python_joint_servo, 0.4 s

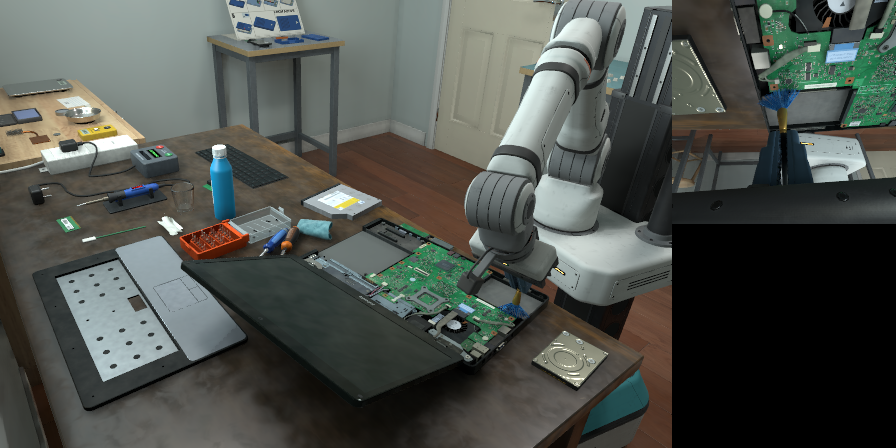R joints -32 38 83 7 93 10, 459 284 75, -53 -20 -82, 36 -93 0, 6. Torso joints 305. Base. Camera 1002 771 546, -36 -79 -49, -91 40 2
arm.servo_j([-0.566, 0.666, 1.445, 0.114, 1.627, 0.170])
arm.gripper.move(0.006)
torso.move(0.305)
base.move(0.000, 0.000, 0.000)

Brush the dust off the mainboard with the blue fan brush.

arm.servo_j([-0.570, 0.596, 1.521, 0.116, 1.623, 0.172])
arm.gripper.move(0.000)
